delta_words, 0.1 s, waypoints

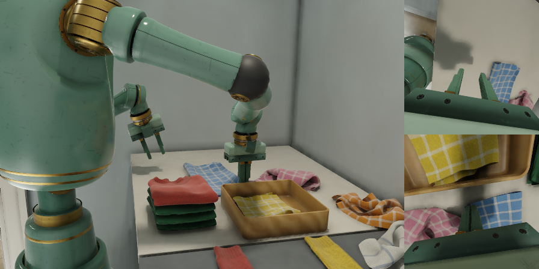R 124 391 1010, 0 100 0, -96 0 -28, 2. L -154 352 1184, 29 94 17, 93 -32 20, 36. Base. Camera 1222, 0 24 97, 100 -1 0

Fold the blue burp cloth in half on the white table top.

R right 1 down 4 tipaway 0 open 3 L right 0 B500500500
